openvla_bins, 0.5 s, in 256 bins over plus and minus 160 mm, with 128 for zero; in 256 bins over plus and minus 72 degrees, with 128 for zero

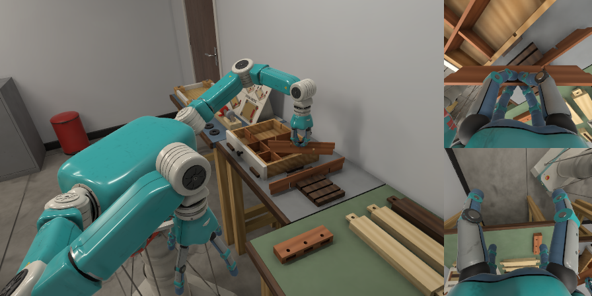R -42 216 558, 9 86 50, 47 -48 74, 126, tips 0 -73 123, 72 0 123, 0 72 123, -72 0 123. L 305 -18 1094, 10 86 50, 90 -30 33, 5, tips 0 9 121, 10 0 122, 0 -9 123, -9 0 122. Base. Camera 710, -10 -86 -50

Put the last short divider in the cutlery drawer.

128 128 128 128 128 128 255 128 128 128 128 128 128 128 128 128 128 128 128 99 94 191 135 191 165 0 128 128 128 128 128 128 128 128 128 128 128 128 128 128 128
